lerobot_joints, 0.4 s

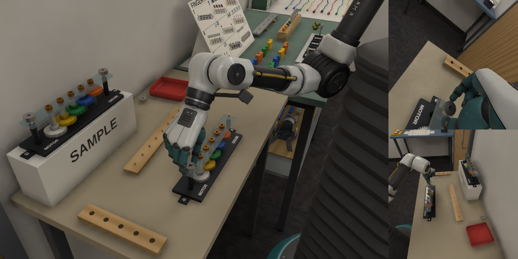R joints 14 5 95 22 -77 -29, 507 -206 90, 0 -1 -100, 87 50 -1, 16, tips 14 25 125, 16 68 125, 7 44 70, -10 41 62, -21 41 56. Torso joints 450. Base. Camera 766 300 608, -38 -71 -59, -88 47 0
{"j1.pos": 14.5, "j2.pos": 4.7, "j3.pos": 95.1, "j4.pos": 22.1, "j5.pos": -77.1, "j6.pos": -28.7, "grip.pos": 17, "thumb_x.pos": 13.8, "thumb_y.pos": 24.9, "thumb_z.pos": 125.1, "index_x.pos": 15.5, "index_y.pos": 68.2, "index_z.pos": 125.4, "middle_x.pos": 6.8, "middle_y.pos": 44.4, "middle_z.pos": 69.8, "ring_x.pos": -9.7, "ring_y.pos": 41.2, "ring_z.pos": 62.2, "little_x.pos": -21.5, "little_y.pos": 41.1, "little_z.pos": 55.7, "t1.pos": 450.3, "forward.pos": 0.0, "left.pos": 0.0, "turn_left.pos": 0.0}

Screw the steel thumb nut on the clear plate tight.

{"j1.pos": 14.5, "j2.pos": 4.7, "j3.pos": 95.1, "j4.pos": 22.2, "j5.pos": -77.0, "j6.pos": -28.7, "grip.pos": 4, "thumb_x.pos": -1.1, "thumb_y.pos": 34.3, "thumb_z.pos": 125.4, "index_x.pos": 30.8, "index_y.pos": 59.4, "index_z.pos": 125.6, "middle_x.pos": 6.8, "middle_y.pos": 44.4, "middle_z.pos": 69.9, "ring_x.pos": -9.7, "ring_y.pos": 41.2, "ring_z.pos": 62.3, "little_x.pos": -21.0, "little_y.pos": 41.2, "little_z.pos": 54.8, "t1.pos": 450.3, "forward.pos": 0.0, "left.pos": 0.0, "turn_left.pos": 0.0}
